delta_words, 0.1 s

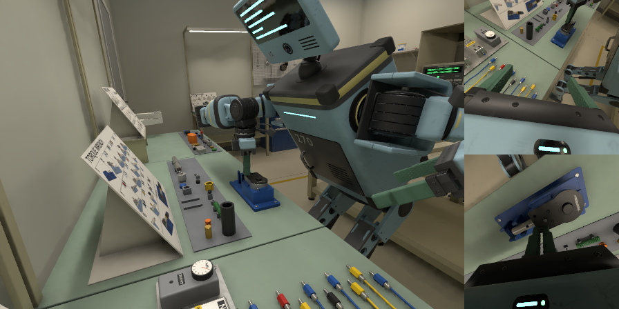R 34 285 752, 0 100 1, 8 1 -100, 7. L 254 173 351, -57 58 59, 72 0 69, 110. Base. Camera 368, -2 28 96, 100 6 0

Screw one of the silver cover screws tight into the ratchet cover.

R down 1 away 2 cw 22 close 7 L right 0 B500500500
